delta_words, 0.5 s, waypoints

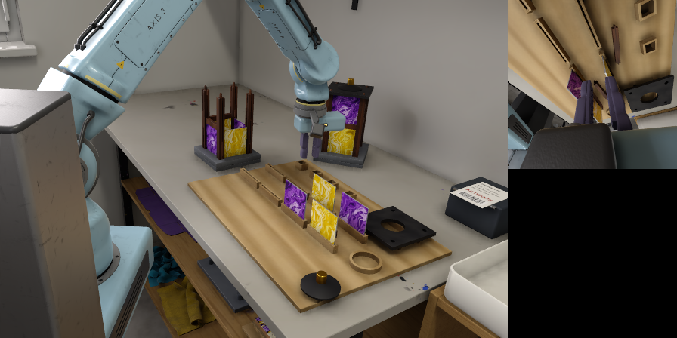R 129 370 901, 0 100 0, 96 0 27, 16. Base. Camera 504, 1 42 91, 100 -3 0

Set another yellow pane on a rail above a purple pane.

R right 42 down 24 near 54 ccw 13 B499499500
